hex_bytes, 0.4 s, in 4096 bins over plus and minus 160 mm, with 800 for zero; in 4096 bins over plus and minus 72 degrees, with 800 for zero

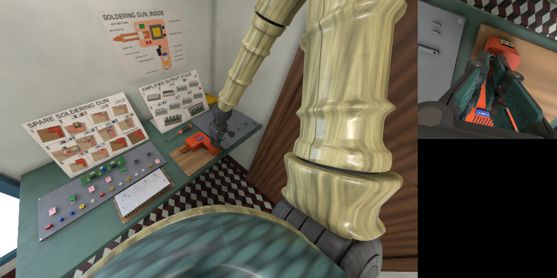R 34 581 513, -10 99 10, -72 0 -70, 8. Base. Head -27 47. Camera 1454, 0 73 68, 100 0 0

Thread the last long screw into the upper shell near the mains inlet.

800800800803801807CC0800800801800800
